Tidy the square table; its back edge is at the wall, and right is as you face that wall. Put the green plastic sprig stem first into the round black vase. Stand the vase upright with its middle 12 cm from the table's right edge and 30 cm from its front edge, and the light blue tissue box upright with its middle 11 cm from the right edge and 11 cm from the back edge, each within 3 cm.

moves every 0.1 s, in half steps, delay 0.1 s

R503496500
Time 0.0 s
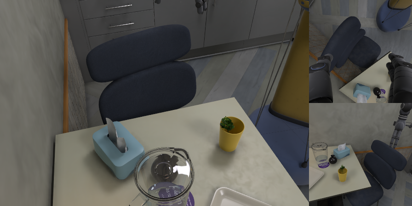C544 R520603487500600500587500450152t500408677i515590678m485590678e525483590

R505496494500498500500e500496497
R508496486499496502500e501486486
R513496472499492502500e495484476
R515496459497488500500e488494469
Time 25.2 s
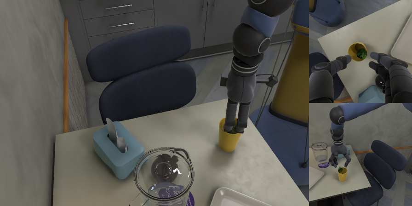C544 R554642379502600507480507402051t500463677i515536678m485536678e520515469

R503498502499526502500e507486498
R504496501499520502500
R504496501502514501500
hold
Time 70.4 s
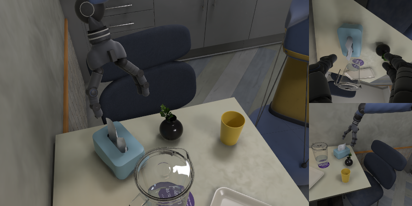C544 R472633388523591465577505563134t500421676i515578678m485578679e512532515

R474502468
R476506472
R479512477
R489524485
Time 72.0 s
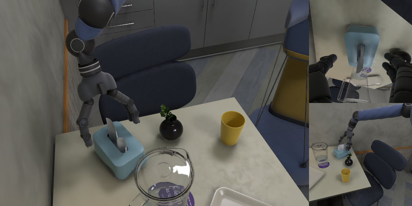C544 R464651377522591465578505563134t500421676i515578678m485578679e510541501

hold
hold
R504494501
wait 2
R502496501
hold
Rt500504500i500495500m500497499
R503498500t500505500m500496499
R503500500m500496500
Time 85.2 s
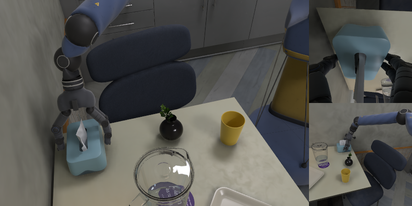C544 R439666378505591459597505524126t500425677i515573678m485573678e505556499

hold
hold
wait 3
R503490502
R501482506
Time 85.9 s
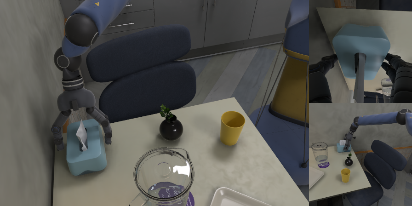C544 R439666378505591459597505524127t500424677i515574678m485574678e505556499

R501472508
R502466511
R501458513
R497452515
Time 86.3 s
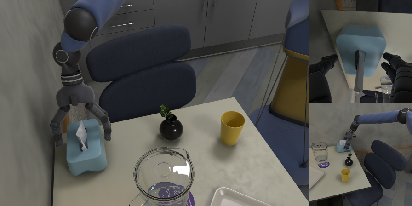C544 R439662379505591459597505524127t500424677i515574678m485574678e506554501

R498450516
R498450516
R498450516
R498450516
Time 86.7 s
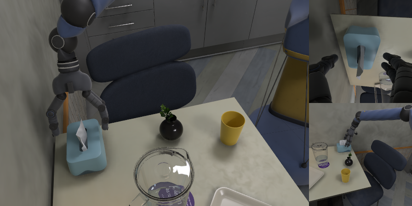C544 R438652382505591459597505524128t500424677i515574678m485574678e507549504

R500450517
R500448517
R501448516
R501450516
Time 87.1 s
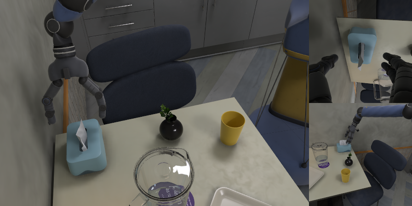C544 R437642386505591459597505524128t500424677i515574678m485574678e508543507

R508456516e502492504
R515460516e501494508
R526466519503502500500
R536470519
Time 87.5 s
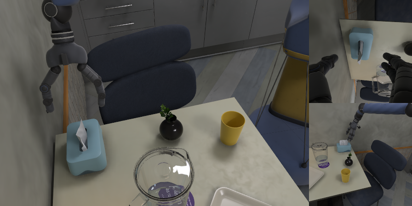C544 R439633389505591459597505524128t500424677i515574678m485574678e509539511

R543476519503502500500
R546478519504502498500
R546478519
R546480519
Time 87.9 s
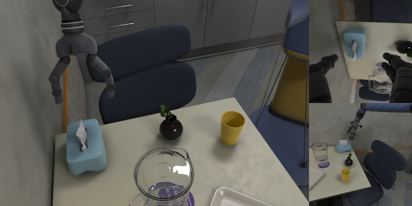C544 R446628393505592461597504522128t500424677i515574678m485574678e510535518

R545480520502500497500
R543478519502502497500
R543478519504502498500
R546478519
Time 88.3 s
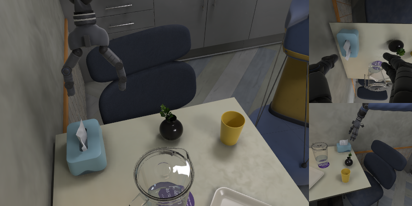C544 R455625397505592462598503521128t500424677i515574678m485574678e511532525

R546478519e499500522
R545478520503502500500e498502523
R543480519504502498500
R544480517
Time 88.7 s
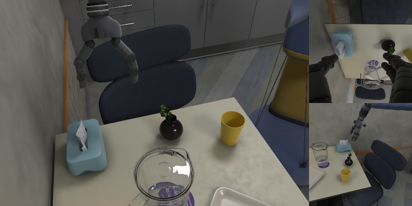C544 R465621401505593463598503520128t500424677i515574678m485574678e512531532

R546480519502500497500
R546478519502502497500
R546478519
R543478519503502500500
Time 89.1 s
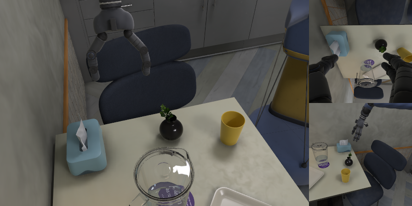C544 R474617405506593465598501519128t500424677i515574678m485574678e513529538

R539482518
R535484513504500498500
R529488511
R520490507
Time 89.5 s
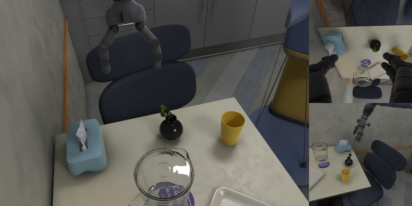C544 R482614408506594466598500518128t500424677i515574678m485574678e514528543

R511492505
hold
hold
hold
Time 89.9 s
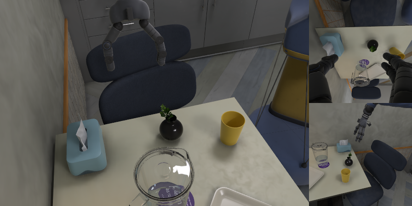C544 R484613409506594467598500518128t500424677i515574678m485574678e514527544

hold
hold
hold
hold
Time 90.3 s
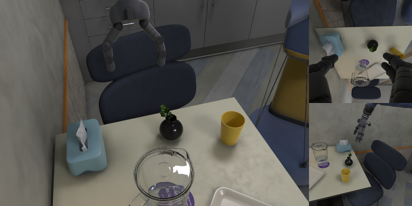C544 R484613409506594467598500518128t500424677i515574678m485574678e514527543

hold
hold
hold
hold
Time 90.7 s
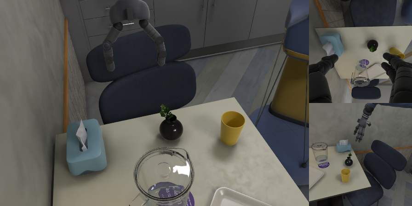C544 R484613409506594467598500518128t500424677i515574678m485574678e514527543

done
